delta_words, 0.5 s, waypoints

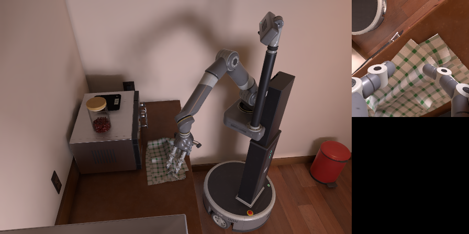R 33 1145 1027, 0 100 0, -59 1 -81, 45, tips 0 -37 176, 30 123 159, 0 31 178, -30 121 161. Camera 2166, -1 64 77, 100 1 0

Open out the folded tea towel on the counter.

R right 9 down 38 near 5 ccw 33 close 3t500504501i500503497m500500500r500505496
